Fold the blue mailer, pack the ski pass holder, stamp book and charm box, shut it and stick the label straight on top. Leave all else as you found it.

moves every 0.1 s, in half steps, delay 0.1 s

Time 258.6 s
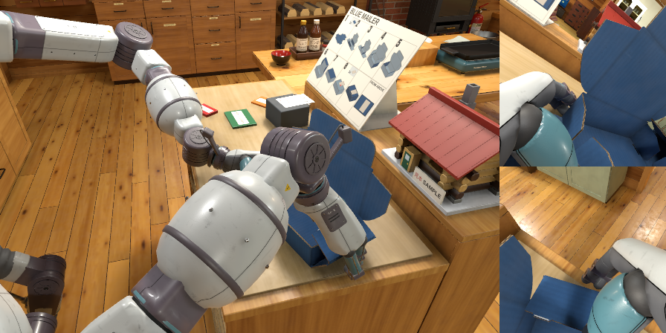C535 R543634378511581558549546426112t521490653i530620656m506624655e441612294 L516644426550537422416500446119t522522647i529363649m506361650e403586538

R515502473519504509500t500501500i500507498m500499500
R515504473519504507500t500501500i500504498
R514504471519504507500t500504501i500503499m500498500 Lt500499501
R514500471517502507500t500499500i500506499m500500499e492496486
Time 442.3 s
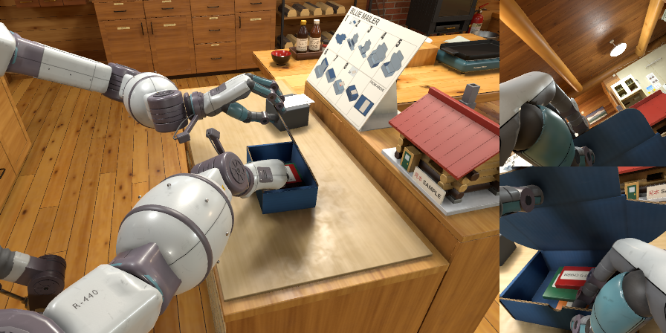C535 R505638431486573567598500520001t522543652i529564654m506565654e447583282 L514597443585550513450586492008t521456653i530428654m506428655e393614531

Rt501516495i499491495m500497497
Rt503525490i499485492m501494496
Rt503524490
Rt503524491i500483493m501491497
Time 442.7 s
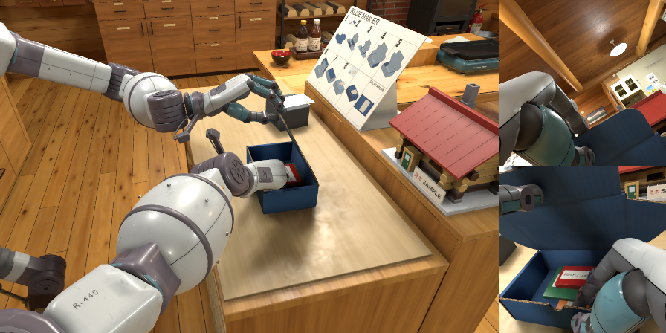C535 R505638431486573567598500520000t522546652i529563653m506564653e447583282 L514597443585550513450586492008t521456653i529427655m506428655e393614531

Lt500499500i500503499m500502499
Rm500491496 Lt500496500m500506499
L499500502t500496500
Lt500496500m500505500
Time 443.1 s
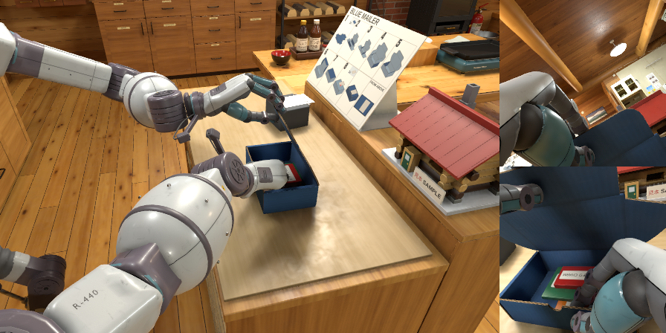C535 R505638431486573567598500520000t522545652i532562654m506563653e447583282 L514597443585550513450586492006t521455653i529429655m506430654e393614531

Lt500496499i500504499m500501499
L501500502500498500500t502486495i500511496m500504497
L502498501t503476490i500517493m501507495
Lt503473488i500518492m501509495
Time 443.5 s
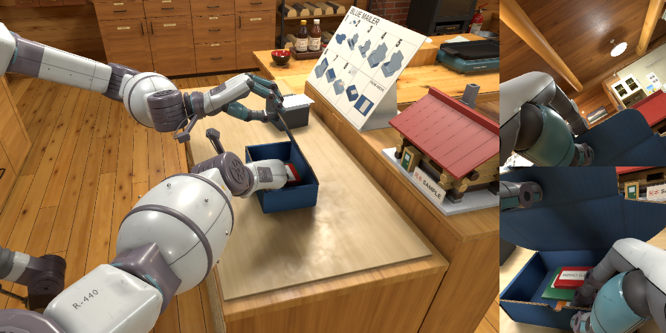C535 R505638431486573567598500520000t522545652i532562654m506563653e447583282 L514597444585551514450586492000t522452653i530431654m505432654e393614531

Li499518493m501509496
hold
hold
hold
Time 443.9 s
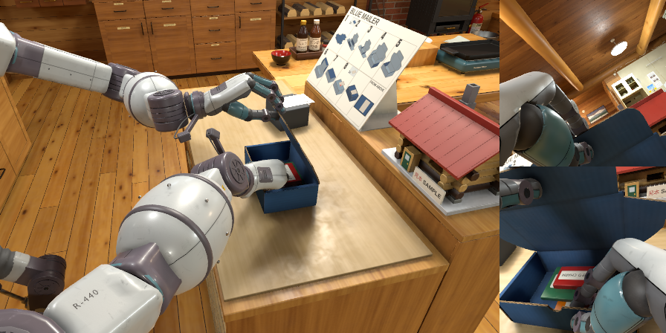C535 R505638431486573567598500520000t522545652i532562654m506563653e447583282 L514596444585551514450586492000t522451652i529432654m506432654e393614531

L502498499501500496500
L504498501500500494500
L507500502502500491500
L509502502502500491500
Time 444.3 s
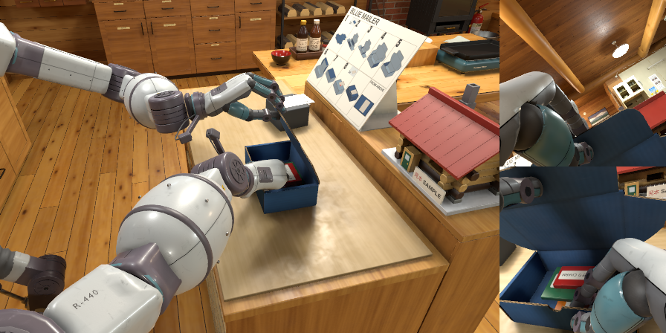C535 R505638431486573567598500520000t522545652i532562654m506563653e447583282 L515596444586549514452587492000t521451652i529432654m506432654e393614531

L509502502502500491500
L509502502502500491500
Rt503525490 L509504503502500491500e499502498
L511504503502500491500e501500498
